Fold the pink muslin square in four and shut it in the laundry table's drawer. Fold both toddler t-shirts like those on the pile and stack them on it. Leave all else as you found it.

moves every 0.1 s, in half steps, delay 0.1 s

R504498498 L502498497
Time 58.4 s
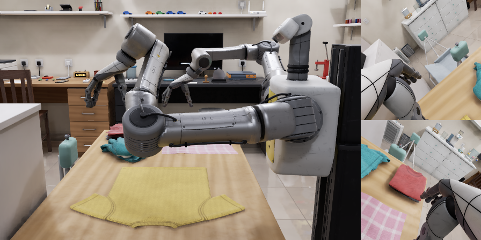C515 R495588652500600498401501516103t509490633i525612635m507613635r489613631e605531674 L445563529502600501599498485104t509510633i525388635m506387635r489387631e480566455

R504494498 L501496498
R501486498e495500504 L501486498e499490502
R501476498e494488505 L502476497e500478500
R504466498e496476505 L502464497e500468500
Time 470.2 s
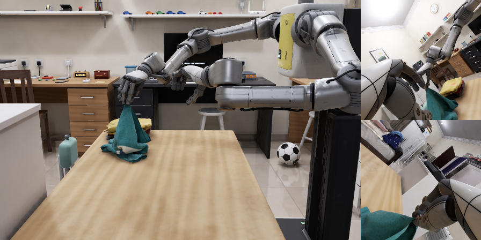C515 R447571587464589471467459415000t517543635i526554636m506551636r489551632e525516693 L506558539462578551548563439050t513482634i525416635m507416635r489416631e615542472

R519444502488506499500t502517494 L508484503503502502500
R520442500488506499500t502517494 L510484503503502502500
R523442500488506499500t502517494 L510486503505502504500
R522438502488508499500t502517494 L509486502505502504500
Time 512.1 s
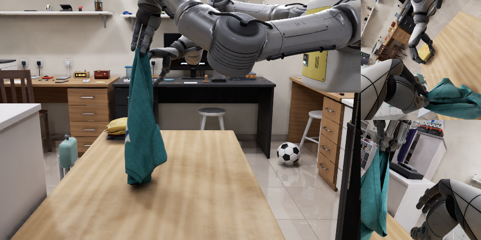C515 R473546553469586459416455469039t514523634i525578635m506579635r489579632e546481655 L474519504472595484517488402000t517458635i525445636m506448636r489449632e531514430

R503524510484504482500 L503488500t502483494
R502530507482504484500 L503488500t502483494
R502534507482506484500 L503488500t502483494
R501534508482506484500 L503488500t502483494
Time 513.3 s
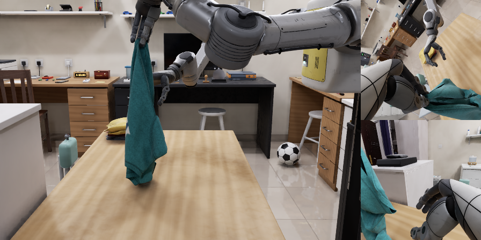C515 R473566557490573432403478491039t514523634i525578635m506579635r489579632e552508662 L474513504472595484517488402000t517458635i525445636m506448636r489449632e530510431

Lt502483494
Lt502483494
R503498500 Lt502483494
Lt502483494
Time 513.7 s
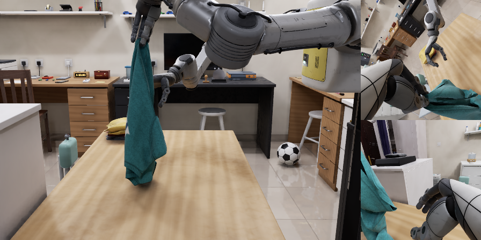C515 R474568557490571431402480493039t514523634i525578635m506579635r489579632e553511663 L474513504472595484517488402000t517458635i525445636m506448636r489449632e530510431

Lt502483494
Lt502483494
Lt502483494
Lt502483494
Lt502483494
Lt502483494
Lt502483494
Lt502483494
Lt502483494
Lt502483494
Lt502483494
Lt502483494
Lt502483494
R501498493497500500500 Lt502483494
R497496485492502501500 Lt502483494
R494496478486502502500t500499500i500501500r500501500 Lt502483494
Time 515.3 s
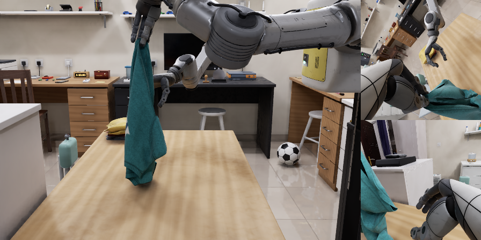C515 R473567556490570430402480493039t514523634i525578635m506579635r489579632e553511662 L474513504472595484517488402000t517458635i525445636m506448636r489449632e530510431

R491496470485502503500 Lt502483494
R490498467482502504500e508588481 Lt502483494
R490496464479502504500 Lt502483494
R489496466479502504500m500501500 Lt502483494
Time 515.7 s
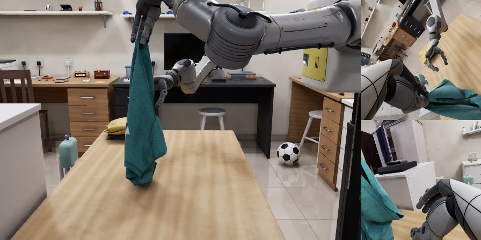C515 R471567550489561422403478497040t514522634i525579635m506579635r489580632e553524660 L474513504472595484517488402000t517458635i525445636m506448636r489449632e530510431

R487496465482502504500 Lt502483494
R490498464485502503500 Lt502483494
R490498464489502501500 Lt502483494
R493498464493502502500 Lt502483494
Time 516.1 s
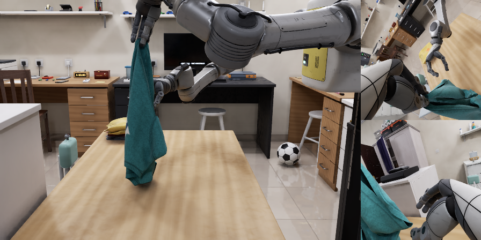C515 R468566542487551415403476500041t514522634i525579635m506580635r489580632e555539654 L474513504472595484517488402000t517458635i525445636m506448636r489449632e530510431

R494502465 Lt502483494
R497508468 Lt502483494
R497514468500500500500 Lt502483494
R499518469 Lt502483494
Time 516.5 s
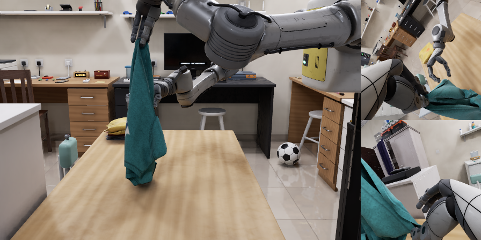C515 R466567535486550414403475501041t514522634i525579635m506580635r489580632e552544648 L474513504472595484517488402000t517458635i525445636m506448636r489449632e530510431

R499520472 Lt502483494
R500516477 Lt502483494
R501510483 Lt502483494
R502506491 Lt502483494
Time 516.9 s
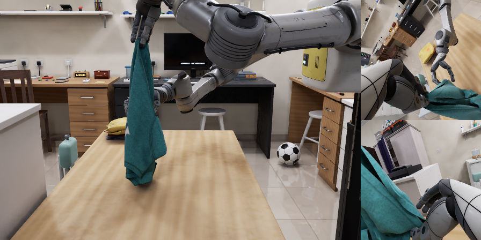C515 R466571529486549414403475501041t514522634i525579635m506580635r489580632e551548643 L474513504472595484517488402000t517458635i525445636m506448636r489449632e530510431

Lt502483494
Lt502483494
Rt501503500i500498500m500498500r500498500 Lt502483494
Ri500499500m500499500r500497500 Lt502483494
Rt501508498i500496499m500498499 Lt502483494
Rt500501500i500498500m500498500 Lt502483494
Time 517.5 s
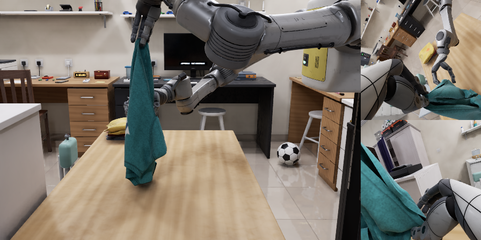C515 R466572529486550414403475501038t514524634i525578635m506578635r489578632e551549642 L474513504472595484517488402000t517458635i525445636m506448636r489449632e530510431

Rt500504499i500498500m500499500r500496500 Lt502483494
Rt500498501i500501501r500498500 Lt502483494
Rt500502500i500497500m500497500r500497500 Lt502483494
Rt500501500i500498500m500499500r500497500 Lt502483494
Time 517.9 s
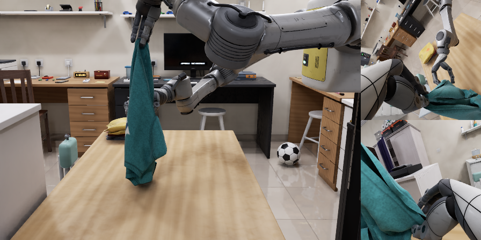C515 R466572529486550414403475501032t515528634i525576635m506577635r489575632e551549642 L474513504472595484517488402000t517458635i525445636m506448636r489449632e530510431

Rt500508499i500495499m500498500r500499500 Lt502483494
Rt500501500i500498500m500498500 Lt502483494
Rt500501500m500499500r500498500 Lt502483494
Rt500504499i500496500m500498500r500495500 Lt502483494
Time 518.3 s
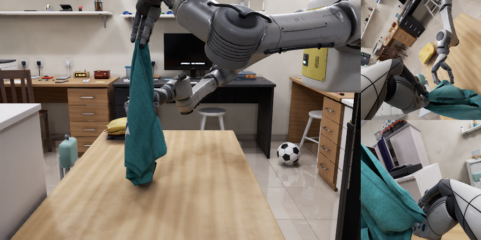C515 R466572529486550414403475501025t516532634i525572635m506575635r489573632e551549642 L474513504472595484517488402000t517458635i525445636m506448636r489449632e530510431

Rt500501500i500498500m500498500r500497500 Lt502483494
Rt500498500i500499500m501500500r500498500 Lt502483494
Rt500503500i500498500m500499500r500497500 Lt502483494
Rt501509498i499495499m500497499 Lt502483494
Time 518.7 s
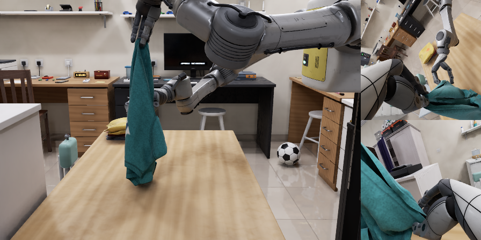C515 R466572529486550414403475501024t515531634i525570635m507573635r489569632e551549642 L474513504472595484517488402000t517458635i525445636m506448636r489449632e530510431

R501498498t501513497i499493498m500496499 Lt502483494
Rt501511497i499494498m500496499r500498500 Lt502483494
Rt500506499 Lt502483494
Rt499503500i500498500m500498500r500498500 Lt502483494
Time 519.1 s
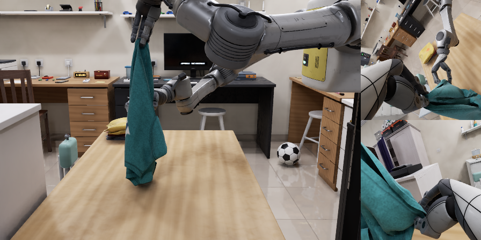C515 R466572528486550414403475501005t518544631i524563633m506569634r489566632e551550641 L474513504472595484517488402000t517458635i525445636m506448636r489449632e530510431

Rt499502500i500498500m500498500 Lt502483494
Rt499503499i500497500m500497500r500498500 Lt502483494
R502500501t499503499i500496500m500497500r500497500 Lt502483494
Rt499504499i500496499 Lt502483494
Rt499504499m500498500r500498500 Lt502483494
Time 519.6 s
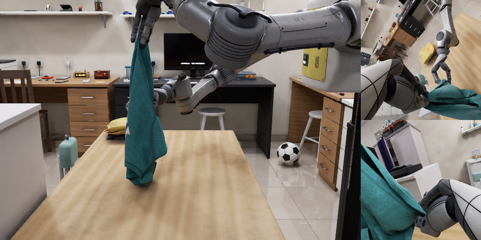C515 R465572529486550414403475501001t518546631i524561634m506565634r489563632e551550641 L474513504472595484517488402000t517458635i525445636m506448636r489449632e530510431

Rt500505499i500496499m500498500r500498500 Lt502483494
Rt500505499 Lt502483494
Rt500505499i499495499m500498500r500498500 Lt502483494
Rt500506498i499494498 Lt502483494
Rt500506498m500498500r500498500 Lt502483494
Rt500507498i499493498 Lt502483494
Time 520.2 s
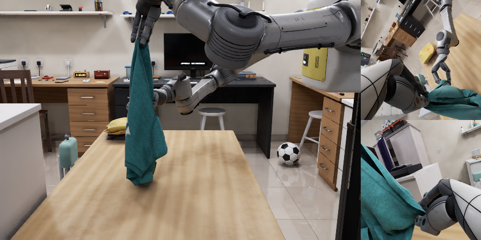C515 R465572529486550414403475501000t518546632i524561635m506562634r489559632e551550641 L474513504472595484517488402000t517458635i525445636m506448636r489449632e530510431

Rt500507497m500498499 Lt502483494
Rt500507497r500499500 Lt502483494
Rt500507497m500498499 Lt502483494
Rt500508498i499493498 Lt502483494
Rt500508498 Lt502483494
Rt500508497 Lt502483494
Rt500508497i499492497m500498500r500499500 Lt502483494
Rt500508497r500498500 Lt502483494
Rt500509497 Lt502483494
Rt500509497 Lt502483494
Rt500509496i499492497 Lt502483494
Rt500509496m500498499 Lt502483494
R499494504502500501500t500509497 L500496500t502483494
R496486512503502502500t500509497 L496496499503498500500t502483494
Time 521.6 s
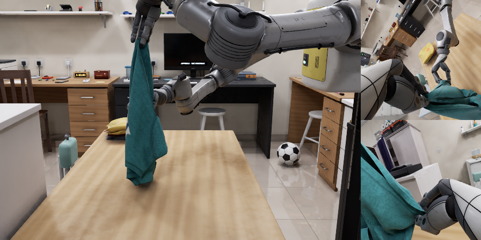C515 R465572529486550414403475501000t518546633i525560635m507560634r489556632e551550641 L474513504472595484517488402000t517458635i525445636m506448636r489449632e530510431

R494480518506502502500t500509497e485464513 L494496498504498501500t502483494
R493476522507502501500t500509496 L492496497504498501500t502483494
R492474527509502502500t500509496 L491494495504496501500t502483494
R493472528508502503500t500509496 L490492497506496502500t502483494
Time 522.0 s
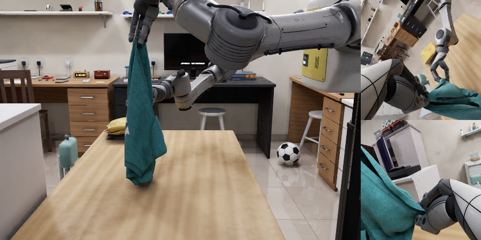C515 R464569532484552416404474502000t518546633i525560635m507560634r489556632e549543644 L473513504473595486518491402000t517458635i525445636m506448636r489449632e530510431

R489470530509502505500t500509497 L490494497506496502500t502483494
R488468531510502503500t500509497 L490494497507496501500t502483494
R488464531510502503500t500509497 L487494497507494501500t502483494
R490466533510504503500t500509497 L488494496506494502500t502483494
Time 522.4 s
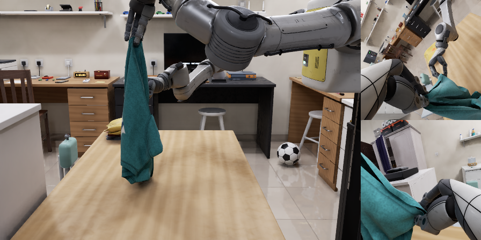C515 R461563539482557420404471502000t518546633i525560635m507560634r489556632e547534649 L470512503473596489521495402000t517458635i525445636m506448636r489449632e530511431

R488464531510504503500t500509497 L486494495506494502500t502483494
R487466530510502503500t500509496e490436513 L485492496507494501500t502483494
R486464527510502503500t500509496e488438506 L484494498507494501500t502483494
R485464526510504503500t500509496 L485494496506494502500t502483494
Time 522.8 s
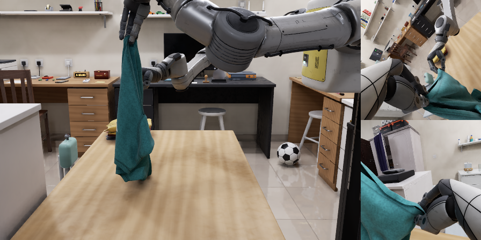C515 R458556545478562425405469502000t518547633i525560635m507560634r489556632e546521653 L466511502473596493526500403000t517458635i525445636m506448636r489449632e530511431

R487464523513504503500t500509497 L488496496506494502500t502483494
R488466521513504503500t500509497 L487496497506494502500t502483494
R488466519510504503500t500509497 L484496498508494503500t502483494
R489466514510504503500t500509496 L482498496508494503500t502483494
